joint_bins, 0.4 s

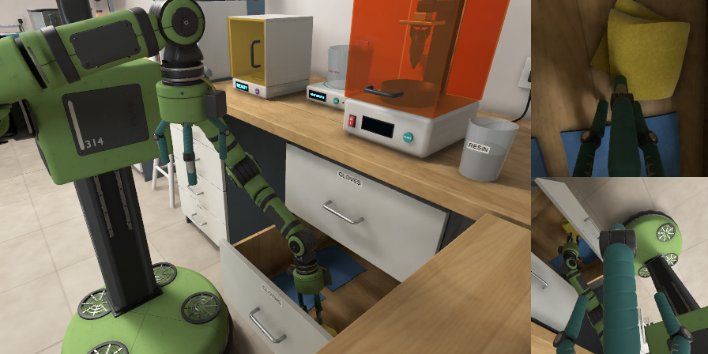R joints 109 6 -81 86 -71 102 -96, 411 51 937, 0 0 -100, 0 -100 0, 102. L joints 5 27 -13 62 38 -45 13, 439 358 370, 34 -6 -94, 31 -93 18, 34. Torso joints 536. Camera 900 -177 1196, -70 54 -47, 62 78 -1

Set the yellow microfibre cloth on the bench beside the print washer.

128 128 128 128 128 128 128 255 116 128 131 123 164 174 93 51 128
